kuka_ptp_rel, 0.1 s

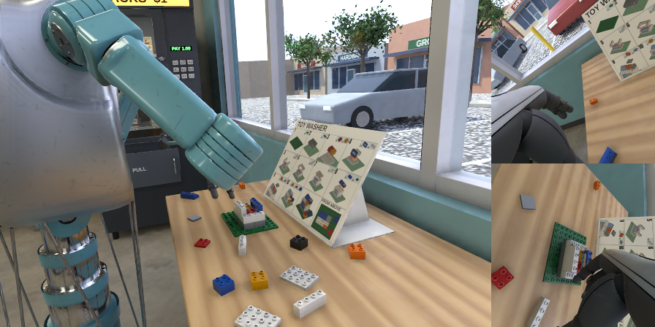R joints 29 46 -56 139 19 -104 32, 318 -221 132, -15 -46 -88, 86 39 -35, 53, tips 15 1 125, 15 93 125, 6 43 74. L joints 18 -6 -27 137 -19 -115 14, 397 104 242, 0 0 -100, -100 0 0, 96, tips 15 12 123, 21 -106 124, 4 -106 125. Torso joints 318. Base. Camera -122 -809 385, 65 73 -24, 74 -67 -7

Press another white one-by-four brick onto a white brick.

R: PTP_REL {A1 -3.70, A2 6.23, A3 5.19, A4 -0.98, A5 5.45, A6 10.64, A7 -0.79}
R: GRIP(52.9)
L: PTP_REL {A1 -0.01, A2 0.02, A3 0.11, A4 -0.02, A5 0.09, A6 0.04, A7 -0.03}
